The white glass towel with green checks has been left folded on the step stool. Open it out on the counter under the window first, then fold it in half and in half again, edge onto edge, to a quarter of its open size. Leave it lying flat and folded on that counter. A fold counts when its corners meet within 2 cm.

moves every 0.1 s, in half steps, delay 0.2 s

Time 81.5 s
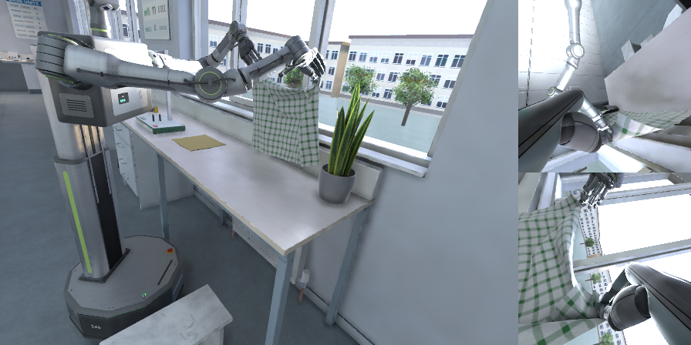C524 R562510538570558542485455588000t517551646i526557649m502557650r485558645l467559630e459521465 L496510616568573501517483597000t519448648i526439650m507439651r485442644l467440630e413517672

hold
hold
hold
hold
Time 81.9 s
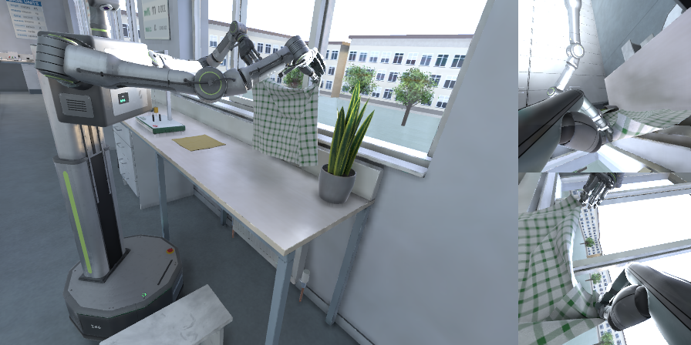C524 R562510538570558542485455588000t517551646i526557649m502557650r485558645l467559630e459521465 L496510616568573501517483597000t519448648i526439650m507439651r485442644l467440630e413517672

hold
hold
hold
hold
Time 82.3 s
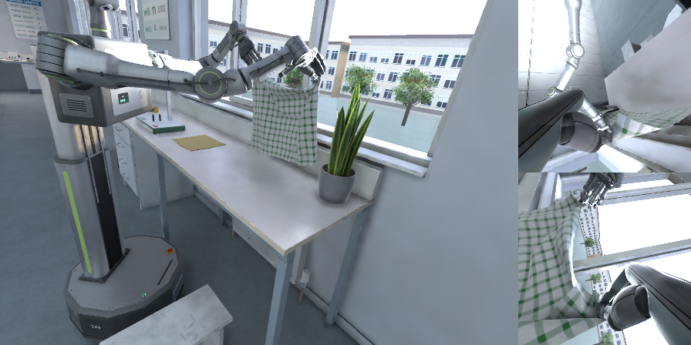C524 R562510538570558542485455588000t517551646i526557649m502557650r485558645l467559630e459521465 L496510616568573501517483597000t519448648i526439650m507439651r485442644l467440630e413517672

hold
hold
hold
hold
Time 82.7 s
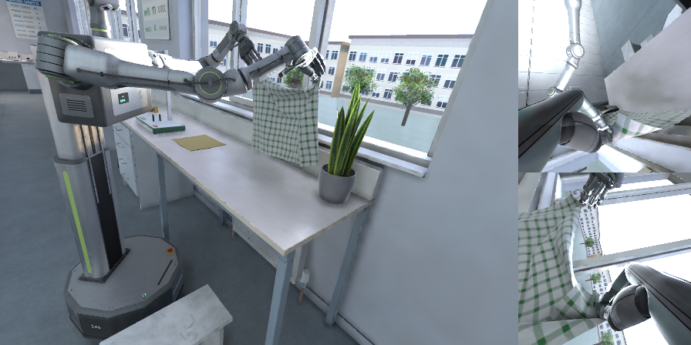C524 R562510538570558542485455588000t517551646i526557649m502557650r485558645l467559630e459521465 L496510616568573501517483597000t519448648i526439650m507439651r485442644l467440630e413517672

hold
hold
hold
hold
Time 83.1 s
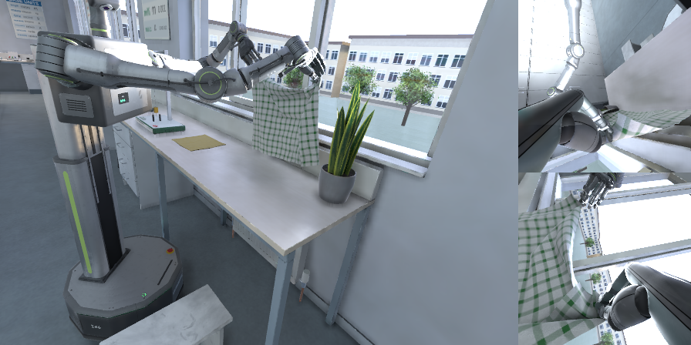C524 R562510538570558542485455588000t517551646i526557649m502557650r485558645l467559630e459521465 L496510616568573501517483597000t519448648i526439650m507439651r485442644l467440630e413517672

hold
hold
hold
hold
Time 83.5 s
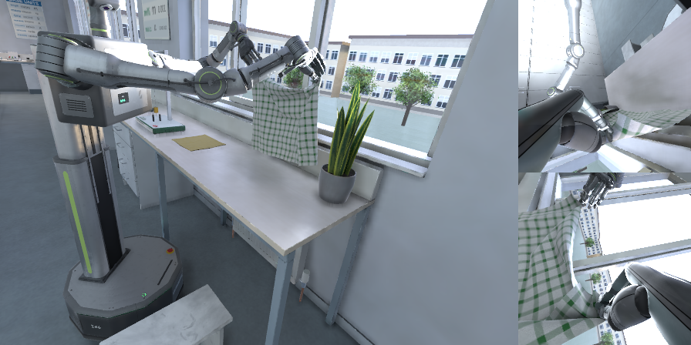C524 R562510538570558542485455588000t517551646i526557649m502557650r485558645l467559630e459521465 L496510616568573501517483597000t519448648i526439650m507439651r485442644l467440630e413517672

hold
hold
hold
hold
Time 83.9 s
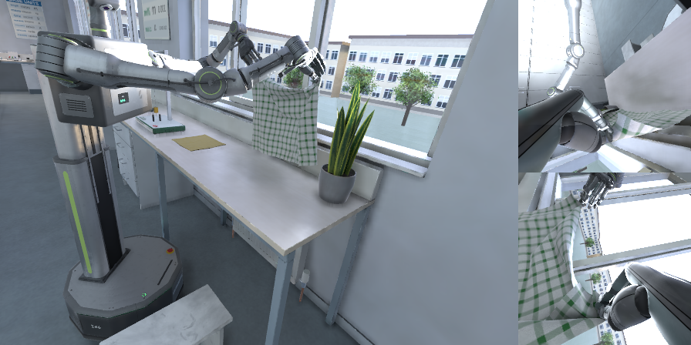C524 R562510538570558542485455588000t517551646i526557649m502557650r485558645l467559630e459521465 L496510616568573501517483597000t519448648i526439650m507439651r485442644l467440630e413517672

hold
hold
hold
hold
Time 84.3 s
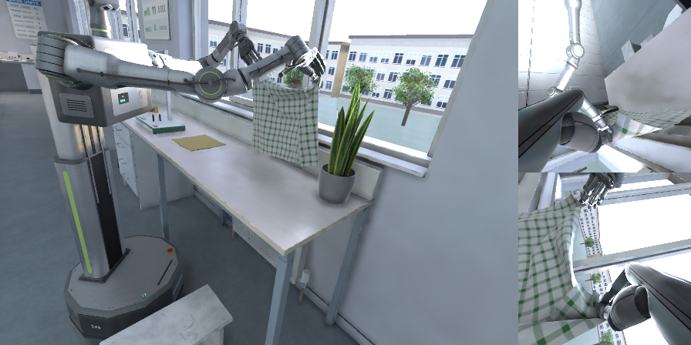C524 R562510538570558542485455588000t517551646i526557649m502557650r485558645l467559630e459521465 L496510616568573501517483597000t519448648i526439650m507439651r485442644l467440630e413517672

hold
hold
hold
hold
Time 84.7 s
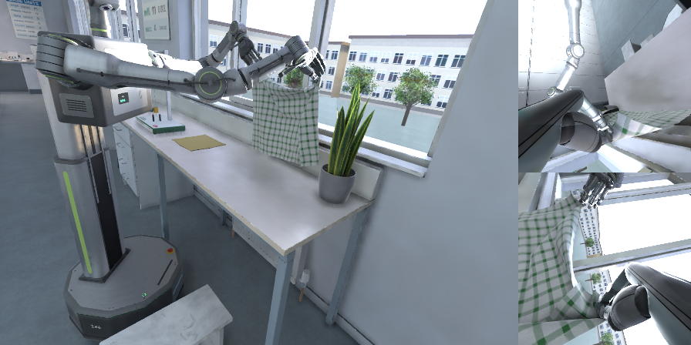C524 R562510538570558542485455588000t517551646i526557649m502557650r485558645l467559630e459521465 L496510616568573501517483597000t519448648i526439650m507439651r485442644l467440630e413517672

hold
hold
hold
hold
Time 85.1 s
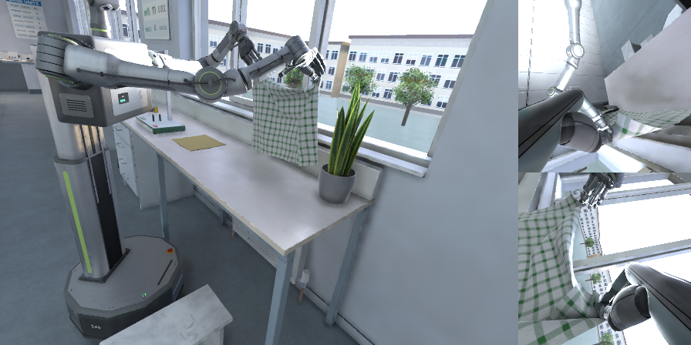C524 R562510538570558542485455588000t517551646i526557649m502557650r485558645l467559630e459521465 L496510616568573501517483597000t519448648i526439650m507439651r485442644l467440630e413517672

hold
hold
hold
hold
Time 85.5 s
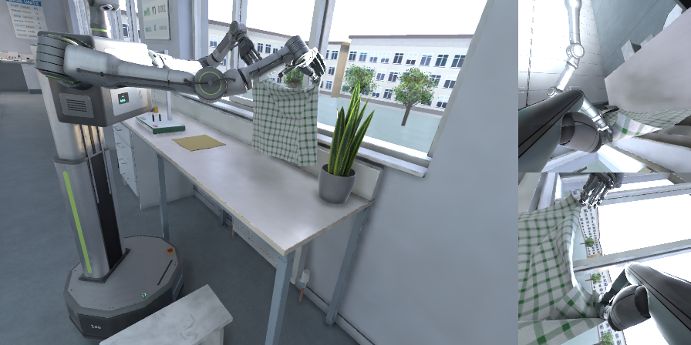C524 R562510538570558542485455588000t517551646i526557649m502557650r485558645l467559630e459521465 L496510616568573501517483597000t519448648i526439650m507439651r485442644l467440630e413517672

hold
hold
hold
hold
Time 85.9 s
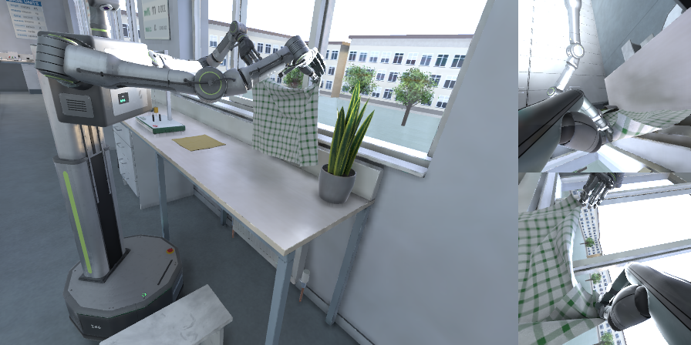C524 R562510538570558542485455588000t517551646i526557649m502557650r485558645l467559630e459521465 L496510616568573501517483597000t519448648i526439650m507439651r485442644l467440630e413517672

hold
hold
hold
hold
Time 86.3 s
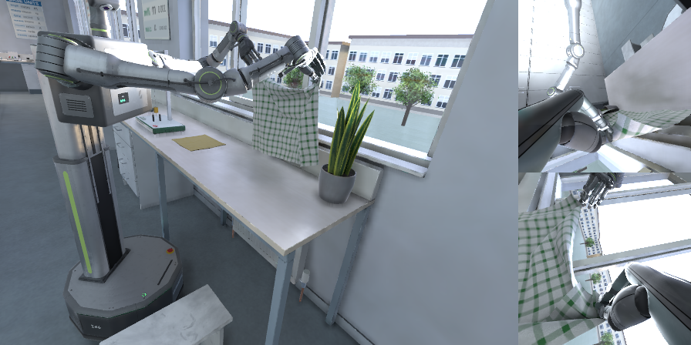C524 R562510538570558542485455588000t517551646i526557649m502557650r485558645l467559630e459521465 L496510616568573501517483597000t519448648i526439650m507439651r485442644l467440630e413517672

hold
hold
hold
hold
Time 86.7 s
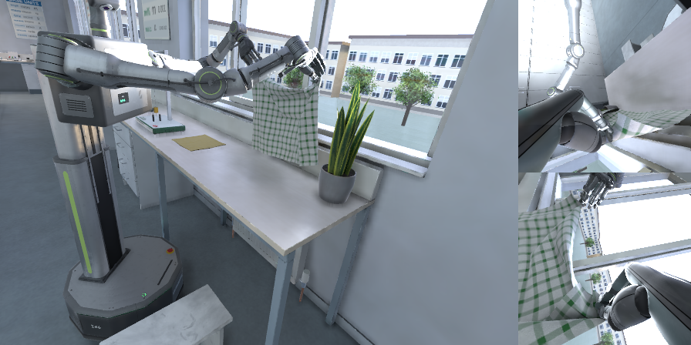C524 R562510538570558542485455588000t517551646i526557649m502557650r485558645l467559630e459521465 L496510616568573501517483597000t519448648i526439650m507439651r485442644l467440630e413517672

hold
hold
R494498492498498499500 L498486490496498499500
R493500489497498500500 L501470483493496499500
R493502481496498502500 L504444470487494500500
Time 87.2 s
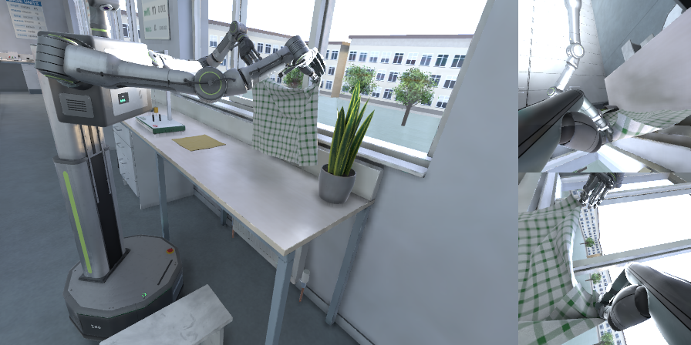C524 R562510538570558542484455588000t517551646i526557649m502557650r485558645l467559630e459521465 L496510616568573501517483597000t519448648i526439650m507439651r485442644l467440630e413517672

R493504474495498503500 L509422461482492500500
R494506469492498504500 L513404451476490501500
R494508466492498504500 L514398446474488499500
R493508465489498504500 L515394445473488501500
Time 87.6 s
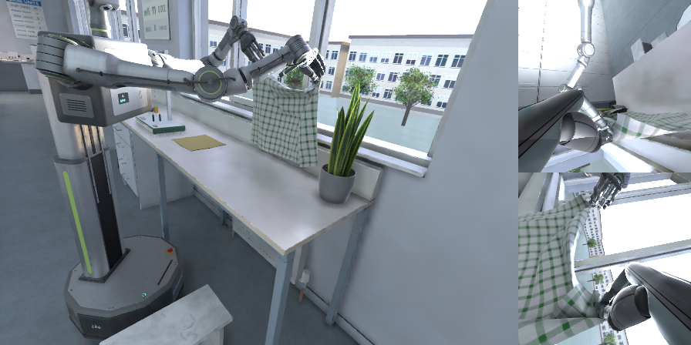C524 R562512535569560541484457589000t516551646i526557649m502557650r485557645l467559630e459521464 L497500611568573497513492599000t519448648i526439650m507439651r485442644l467440630e418515669

R493508465489498504500 L512394445473488501500
R491510467489498504500 L512396445473488501500
R490516465491496505500 L512404442473488501500
R484530463488494508500 L507424438475486505500
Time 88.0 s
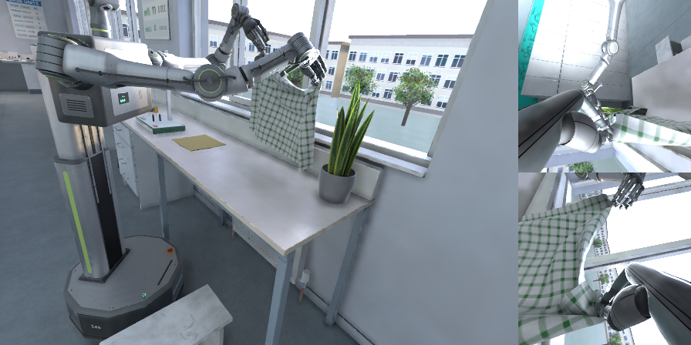C524 R562514530567564538484463591000t516551646i526557649m502557650r485558645l467559630e460519461 L501482601567573490505508600000t519448648i526439650m507439652r485442644l467440630e430510661

R478546461485492508500 L502450432475488511500
R471566457481490510500 L499482426476488516500
R463580456478486513500 L494506422478488520500
R459588455477486515500 L490522421479490522500
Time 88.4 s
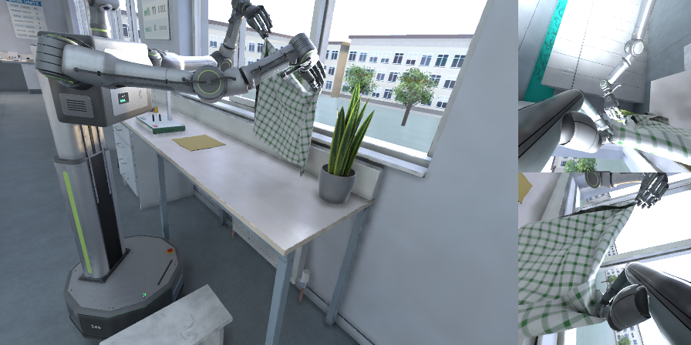C524 R560520523563569535482469593000t516551646i526557649m502557650r485558645l467559630e460520458 L502470590565575484497524597000t519448648i526439650m507439652r485442644l467440630e440506652

R456590456477484515500 L484528422481490523500
R451588456480486515500 L477538428485492521500
R448586456483486514500 L467546433492494519500t505462479
R442586457486486514500 L458556439497496516500
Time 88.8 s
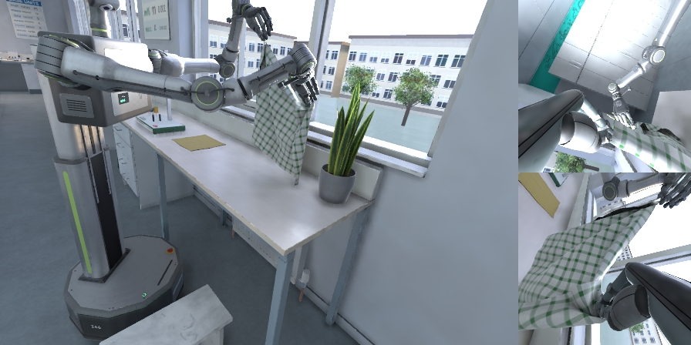C524 R553536515554578530475480595000t516551646i526557649m502558650r485558645l467559630e459527455 L501474577555581478486535593000t518446647i526439650m507443650r485442644l467440630e446510646

R439586457488486514500 L449564442503498513500
R437584457488486514500 L447568445505498512500t500503501i499502499m498497499r500496500l500498500
R437584457488486514500 L446568447505498512500i499501499l500496500
R437584457490486512500 L446568447505498512500
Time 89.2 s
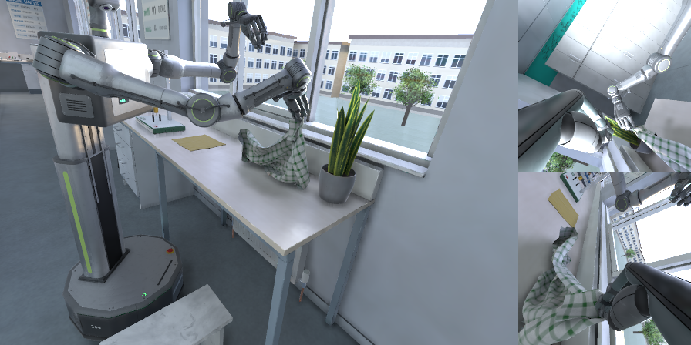C524 R543552508546585527469486594000t516551646i526557649m502558650r485558645l467559630e457539451 L494485566548585479480534592000t518446647i526439650m507442650r485442644l467440630e449517642

R438584459491486514500 L446568447505500512500t501490496i499507497m499502498l500498500
R438584459491488514500 L446570447504500514500t502484494i499510496m500504498
R438582459491488514500 L446568447503500515500t502487495i499508497m500503499
R437580460494490513500 L446568452502502520500t501492497i499506498m500502499
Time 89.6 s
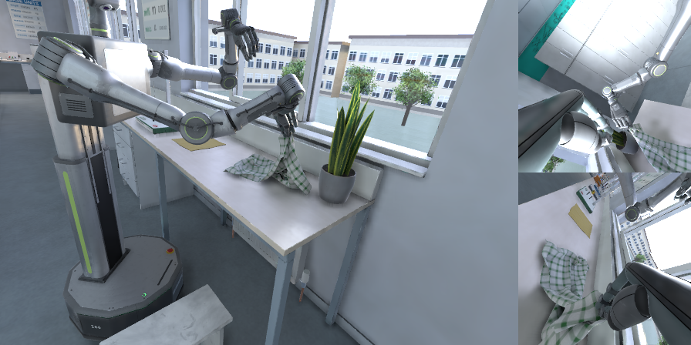C524 R532568501537589525462490592000t516551646i526557649m502558650r485558645l467559630e453552447 L485498557542589482477530593000t517449648i525438650m505440649r485438644l467436630e452525637

R438576462498492514500 L444566458499504523500t501498499i500503499m500501500
R440572463504496514500 L444566464495506527500t501500499i500502499m501500500
R440570466507498514500 L444566467494508529500m501500500
R443566468508498512500 L446564468493510530500t500497499
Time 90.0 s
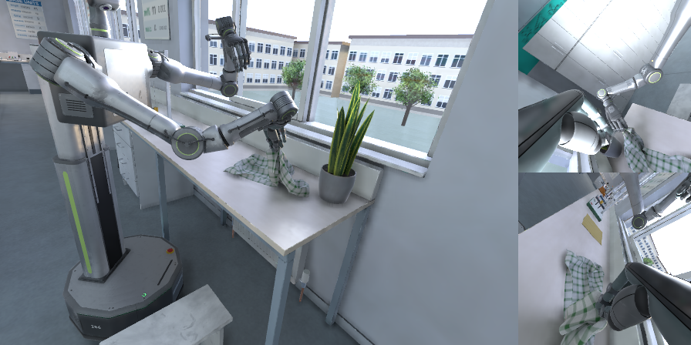C524 R521582494529593525458489590000t516552646i526557649m502558650r485558645l467559630e447564444 L475511549531593482474526593000t517449648i525438650m504440649r485438644l467436630e455535629

R446562471508498512500 L449558471493510528500t500496499
R458548475507498511500 L460546477494506523500
R469532482 L472532484494504516500
R482516490 L484516492498502509500
